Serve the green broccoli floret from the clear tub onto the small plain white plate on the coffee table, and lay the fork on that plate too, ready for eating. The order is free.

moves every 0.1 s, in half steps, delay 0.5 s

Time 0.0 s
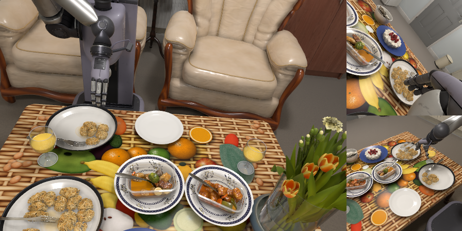C540 R463626425501600503510503400081t513490603i518589604m503589605r489590602e394551471

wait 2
Ri501500500r500491501
Rm501500500r500464495
Ri502500500m502500500r502446473
Rr502455456
Rr502478459
Rr501496477
hold
Rt500501500i500499500m500499500r500500497
R512506490499502498500t500509501i500488501m500491500
R528514475500504494500t500511501i500485501m500488500
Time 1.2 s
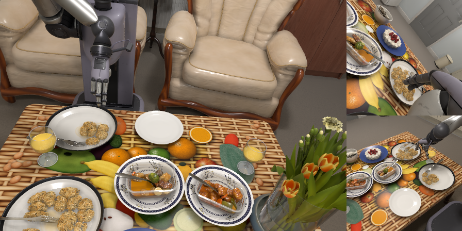C540 R463626425501600503510503400081t513490603i519589604m505589605r491537579e394551471

R552526456500506487500t500515501i500487501m500488500
R570536440499508484500t500513500i500489500m500488500
R583542428499508482500t500512500i500490500m500488500
R591546421498510480500t500502500i500499500m500495500
R594548416500510477500t501514499i500495500m500494499r500500499
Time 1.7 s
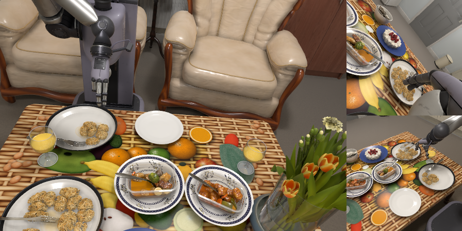C540 R464626425501600503509502400081t513492604i520586605m505587605r492534556e395551471

R596550415499512475500t500504500i500497500m500496500r500501500
R596550415499512475500t500513499i500492499m500493499r500500499
R597548417497512476500t502527492i499483496m500484496r500500498
R595548418498510478500t500498500i500501500m500499500r500500501
R591550421498510478500i500505501
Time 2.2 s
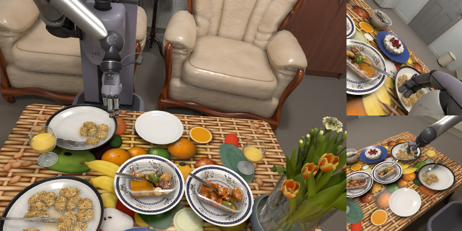C540 R478633412512599502504502400047t513509605i520569606m505569605r491534555e409560460

R583552428498508480500
R573552437497506484500m500504501
R558552450497504490500
R542552465
R525542480
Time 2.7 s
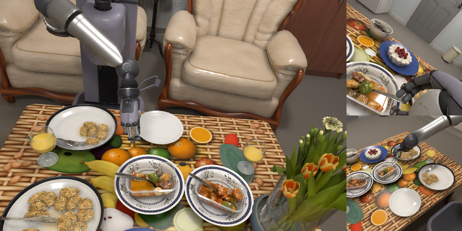C540 R497642395527596501496502400019t514527602i519558604m505559604r491534554e424576451

R512526490
hold
hold
hold
hold
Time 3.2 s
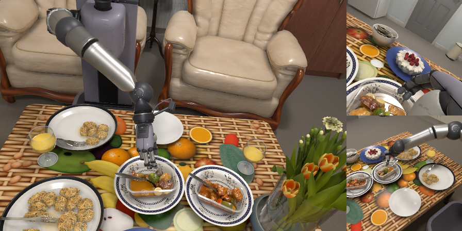C540 R509653384534594499493502400038t513514604i520565606m505565605r491534556e435593449

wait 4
R499518502e494516493
R497538503e493530490
R496556501
R496562501
R498558501
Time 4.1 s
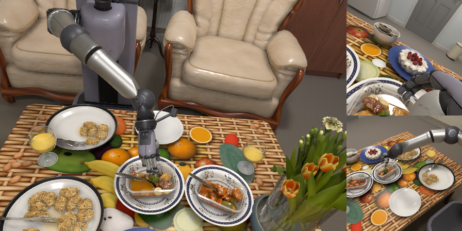C540 R510655384535594499493501400038t513514604i520565606m505565605r491534556e436595449

R499552502e501540496
R498540501e497534497
R498530501
hold
R501508502
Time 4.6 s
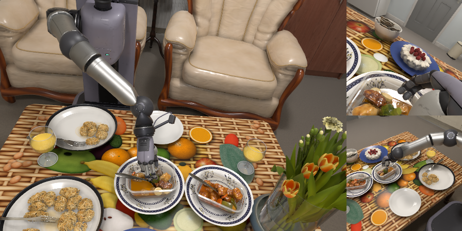C540 R510665384535594499493501400038t513514604i520565606m505565605r491534556e435601448

hold
hold
hold
Rt500504500i500495500m500496500
Rt500505500m500495500
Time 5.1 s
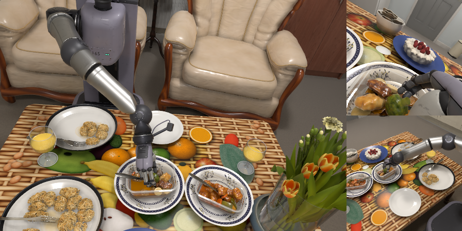C540 R510671384535594499493501400038t513514604i520565606m505565605r491534556e435606447

Rt500505500i500494500m500495500
Rt500504500i500494500m500495500
Rt500504500i500494500m500495500
Ri500494500m500495500
Rt500504500i500494500m500495500
Rt500499500i500499499m500495500
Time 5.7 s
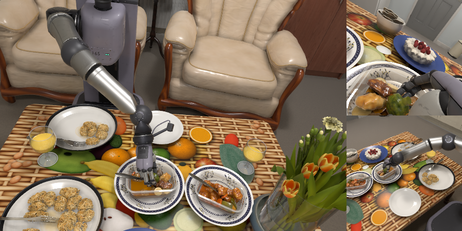C540 R510671384535594499493501400031t513518604i520561606m505561605r491534556e435606447

Rm500495500
Ri500500499m500495500
Rt500504499i500497499m500500499
Rt500510498i500495499m500499498r500500498
Rt500514497i499493499m500497498
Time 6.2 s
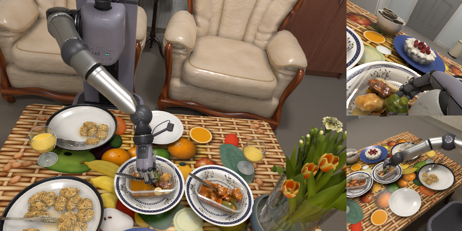C540 R510671384535594499493501400020t513521605i520554606m505553605r491534556e435606447

Rt501513497m500495498r500500497
hold
R500496500t501507499i499495499m500496499r500500498
R500486500r500500498
R500470500r500500498
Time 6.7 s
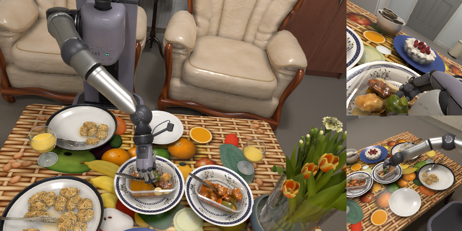C540 R510671384535594499493501400018t512522604i520553605m505552605r491534554e435606447

R500450500r500500498
R501434502
R501426502t502508498r500501498
R501428502
R500448500
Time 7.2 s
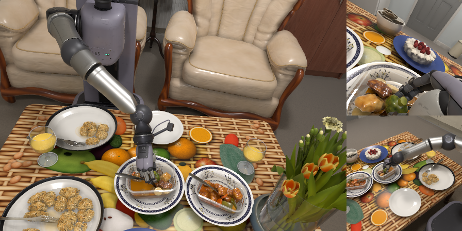C540 R510670384535594499493501400018t512522605i520553606m506552605r491534552e435606447

R500468500r500501498
hold
hold
R501498502
hold
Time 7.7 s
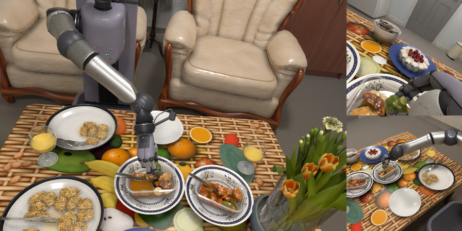C540 R510657384535594498493501400018t513522605i520553606m506552605r491535549e433598447

R500498506
R498498530500502500500
R494498558500504500500
R492498592500508500500
R488500614500510500500
R485502632500510500500
R483506641500510500500t501510498i499494498
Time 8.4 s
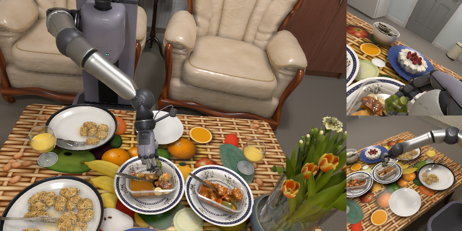C540 R510655384535594499493501400018t513522605i520553606m506552605r491536547e433597447

R482510645500510500500t501511497m499496498
R483516647501510502500
R482524645502510501500e513480517
R484530644502510501500e516506506
R483538641500510500500i499493498e517532493
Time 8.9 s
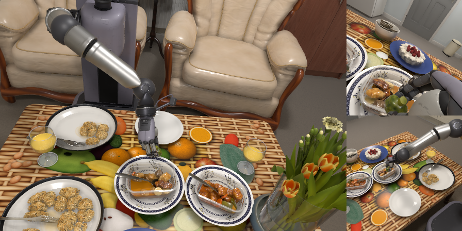C540 R508655403535594497488501401018t513522604i520553606m506552605r491536547e429584450

R486544636500510500500e523552487
R486550621500510500500e524570482
R489552605e524580482
R490556580e520586484
R494556558500502500500e517584487
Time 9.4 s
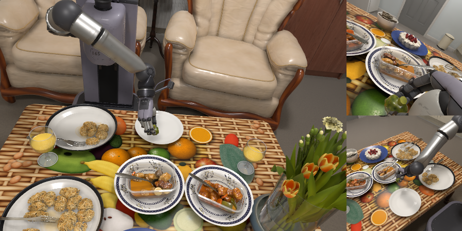C540 R505660431534594495481501402017t513522604i520553606m505552605r491536547e432580452

R496550535e509572489
R499542517e509556495
R500526506e503534497
hold
hold
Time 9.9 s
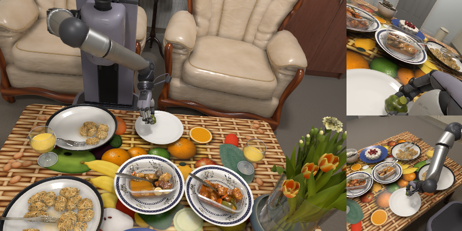C540 R502670452534594493476501403017t513522604i520552606m505551605r491536547e436595449

hold
hold
Rt500511497m500497499
Rt500508498i500495498
Rt500503500i500498500m500499500
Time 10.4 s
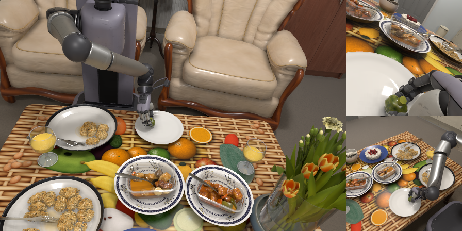C540 R502676455534594492476501403017t513522604i520552606m505551605r491536547e437602448

Rt501499500i500501500m500501500
Rt501498500i499503500m500502500
Rt501497500i499504500m500504500
Rt500496500i500505500m500505500
R500500500t500494500i500509500m500509500r500499504
Rt499497500
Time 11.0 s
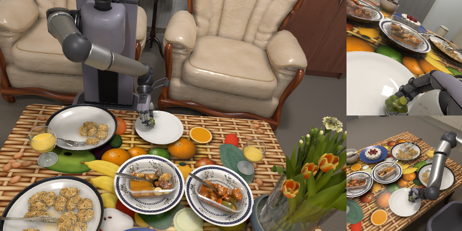C540 R502676455534594492476501403018t512521605i520553606m505552605r491536547e437602448

Ri500505500r500499505
Rr500499504
R500496500r500499504
R498484501e490504495
R494468502e480506489
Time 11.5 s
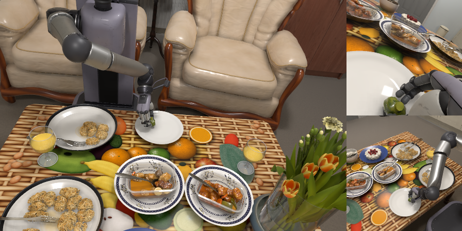C540 R502676455534594493476501403031t513516605i519560606m505559605r491535549e437602448

R490448503e476500488
R488434503
R487430504
R488434503
R492452500
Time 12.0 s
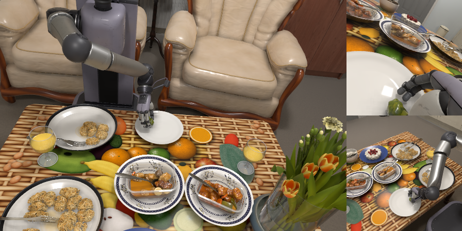C540 R502676455534594493476501403035t512515605i519563606m505563605r491534555e436602448

hold
R498488501
hold
hold
hold
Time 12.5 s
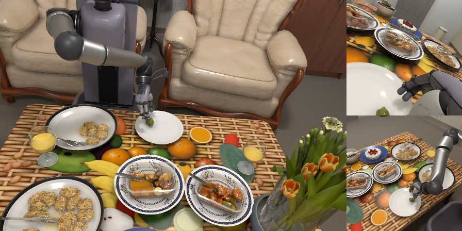C540 R500664455534594493476501403035t512515605i519563606m505563605r491534555e431599446

hold
Rt500497501i500504501m500497499
Rt500489501i498512501m499486490
Rt500481500i495520499m500475473
Rt500478498i495521497m500478464
Rt500483497i495515497m501488469
Rt500490498i497507498m501498483
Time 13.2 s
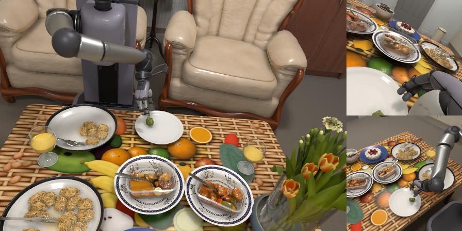C540 R499661456534594493476501403036t512515605i519564606m505562605r491534555e430597446

Rm501500493
Rm500500497
hold
hold
hold
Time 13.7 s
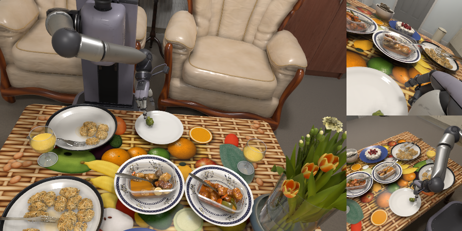C540 R499661456534594493476501403060t512491603i513589604m505537565r491534555e430597446

hold
R490488495500516500500t501505502i500494501
R478478490498532499500t501510500i500485494
R469470486497546497500t500511497i500483489
R466466485495552497500t500512491i500487487e509470510
R464468484495552497500t500512487i501491492e511450517
R462468484495554497500t500511489i501490497e513442521
R459472483495554497500t500511494i501489500e508444521
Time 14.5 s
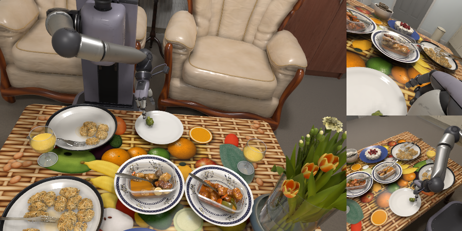C540 R498660455534594490470501405053t513493604i513582604m505537562r491534555e430597446

R459474481495554497500t501510498i501495500e503452518
R458478479496552499500t501511499i500495500e504452520
R456482479496552499500t500502499i500498499e501462516
R456486478495552497500i501496498m500500498r500500499e498468513
R456490478495554497500t500499500i500498500m501500500r500500501e498468515
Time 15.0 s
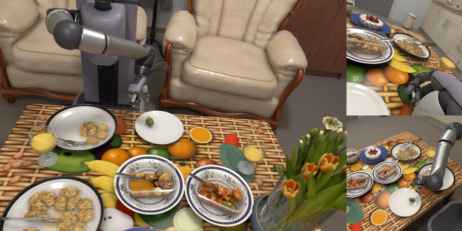C540 R492654451531592478442500419027t513510592i514563592m505537562r491534555e431591448

R456492478495554497500t501502500e497476509
R456494478495554497500t501504500m500500501r500500501
R456496478495552497500t500502500
R453500476495552497500t500502499i501497499r500500499e489492499
R453502476495552497500t500502500i500499500r501500500e491486505
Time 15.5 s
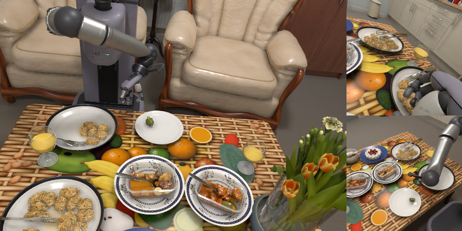C540 R482650446521591464415499447016t513518590i515556591m505537561r491534555e432581452

R453504476495554497500i500498499r500500499e490488503
R455506476495554497500i499501501r500500501
R455508476495554497500i500501500
R455510476496552499500
R456510478498552499500
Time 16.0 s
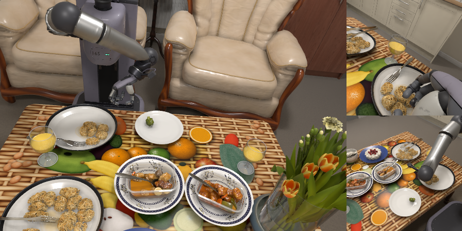C540 R472650441508589456402500481011t514522590i515555591m505537562r492534555e430579452

R456510478497552497500r500500499
R456512478495554497500
R455512476495554497500
R455512476495552497500e484498494
R455512476495552497500e482494497
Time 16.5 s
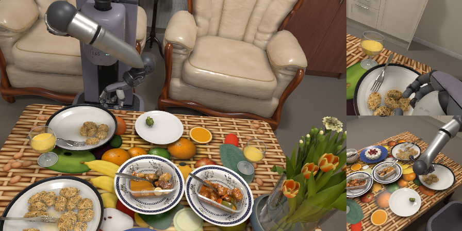C540 R462651436493588453401501517010t514523590i515556591m505537562r492534556e427579451

R456512478495552497500
R458514477495554497500
R457516475495554497500
R457516475495554497500
R457518475495552497500
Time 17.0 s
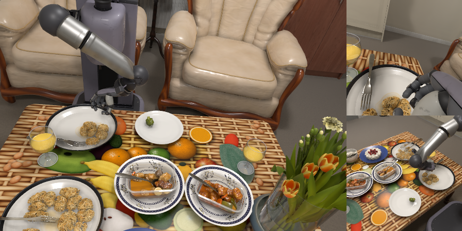C540 R452654432478587456414504550011t514523590i515556591m505537562r492534555e422581448

R457518475495552497500
R457520475495552497500
R458522477495552497500
R458524477495552497500
R455530476497550497500
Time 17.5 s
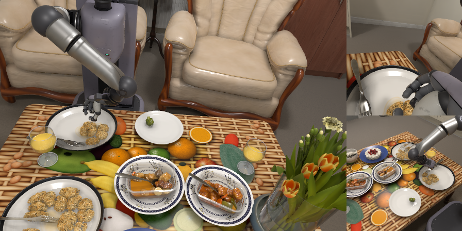C540 R443657428465586463437508578011t514523590i515556591m505537562r492534555e417583446

R453534474497546497500
R453542476498534499500
R456546479
R471536488
hold
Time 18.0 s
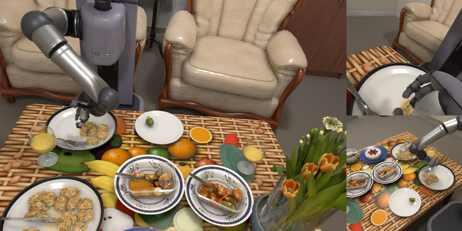C540 R435661424456586473465511593011t514523590i515556591m505537562r492534555e411586444

R493506498
hold
hold
hold
R493514498
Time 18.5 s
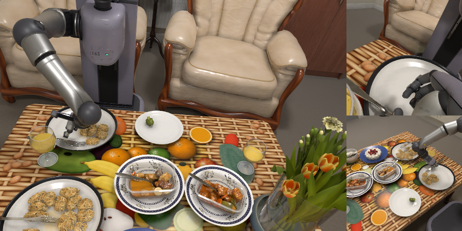C540 R427669420453586481483512598011t514523590i515556591m505537562r492534555e405592442

R484530494
R477542492
R477540492
R480534495
R484526496
R491516498
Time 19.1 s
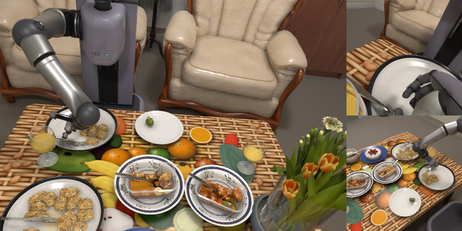C540 R426670420453586481483512598011t514523590i515556591m505537562r492534555e405592442

R496508499
hold
hold
Rt500504500i500496500
Rt500505500i500495500
